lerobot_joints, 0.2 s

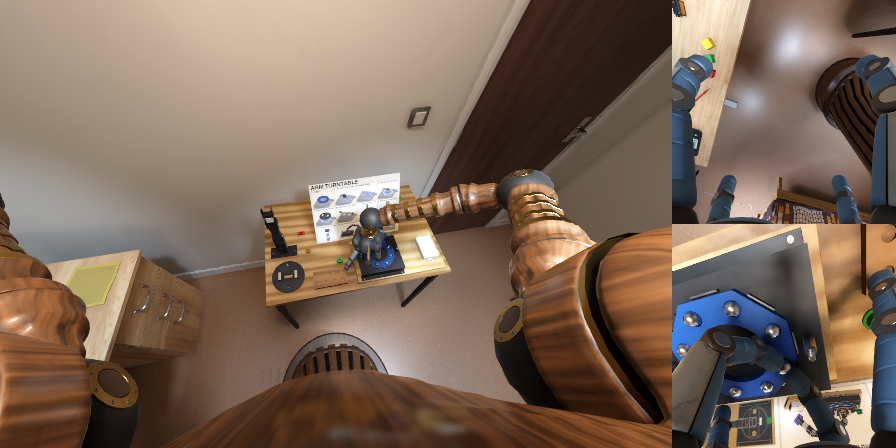R joints 44 73 -130 104 55 -62 44, 544 -208 61, 5 -7 -100, 84 54 1, 9, tips 0 -15 162, 121 0 175, 0 14 162, -121 0 175. L joints 40 88 94 130 -87 -89 -9, 0 674 421, 0 -1 -100, 95 -32 1, 195, tips 0 110 179, 110 0 179, 0 -110 179, -110 0 179. Torso joints 517. Base. Camera 106 -7 989, 54 -7 -84, -13 -99 0
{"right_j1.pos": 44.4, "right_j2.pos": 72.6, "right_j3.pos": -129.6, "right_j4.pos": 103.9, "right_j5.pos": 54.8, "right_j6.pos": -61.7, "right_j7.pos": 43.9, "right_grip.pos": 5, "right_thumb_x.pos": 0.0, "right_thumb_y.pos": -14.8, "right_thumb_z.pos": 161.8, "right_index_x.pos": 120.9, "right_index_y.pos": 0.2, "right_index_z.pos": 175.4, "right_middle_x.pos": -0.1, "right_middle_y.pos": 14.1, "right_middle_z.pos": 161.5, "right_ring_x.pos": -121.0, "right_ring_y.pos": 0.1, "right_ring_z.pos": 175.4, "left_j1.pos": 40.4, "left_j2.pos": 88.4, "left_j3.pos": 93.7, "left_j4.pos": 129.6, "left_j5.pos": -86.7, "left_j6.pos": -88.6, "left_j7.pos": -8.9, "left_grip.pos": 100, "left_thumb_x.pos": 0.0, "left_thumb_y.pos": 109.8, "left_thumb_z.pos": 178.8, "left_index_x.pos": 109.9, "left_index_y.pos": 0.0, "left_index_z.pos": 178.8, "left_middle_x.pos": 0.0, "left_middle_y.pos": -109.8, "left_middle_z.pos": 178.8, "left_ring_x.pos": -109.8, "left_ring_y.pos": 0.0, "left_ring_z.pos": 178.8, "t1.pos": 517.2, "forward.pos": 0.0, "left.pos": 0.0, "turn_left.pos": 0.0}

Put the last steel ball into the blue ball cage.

{"right_j1.pos": 44.4, "right_j2.pos": 72.6, "right_j3.pos": -129.6, "right_j4.pos": 104.0, "right_j5.pos": 54.7, "right_j6.pos": -61.7, "right_j7.pos": 44.0, "right_grip.pos": 0, "right_thumb_x.pos": 0.0, "right_thumb_y.pos": -11.8, "right_thumb_z.pos": 159.8, "right_index_x.pos": 120.6, "right_index_y.pos": 0.2, "right_index_z.pos": 175.6, "right_middle_x.pos": -0.2, "right_middle_y.pos": 10.1, "right_middle_z.pos": 159.5, "right_ring_x.pos": -120.6, "right_ring_y.pos": 0.0, "right_ring_z.pos": 175.6, "left_j1.pos": 40.5, "left_j2.pos": 88.4, "left_j3.pos": 93.7, "left_j4.pos": 129.6, "left_j5.pos": -86.7, "left_j6.pos": -88.6, "left_j7.pos": -8.9, "left_grip.pos": 100, "left_thumb_x.pos": 0.0, "left_thumb_y.pos": 109.8, "left_thumb_z.pos": 178.8, "left_index_x.pos": 109.9, "left_index_y.pos": 0.0, "left_index_z.pos": 178.8, "left_middle_x.pos": 0.0, "left_middle_y.pos": -109.9, "left_middle_z.pos": 178.8, "left_ring_x.pos": -109.9, "left_ring_y.pos": 0.0, "left_ring_z.pos": 178.8, "t1.pos": 517.3, "forward.pos": 0.0, "left.pos": 0.0, "turn_left.pos": 0.0}
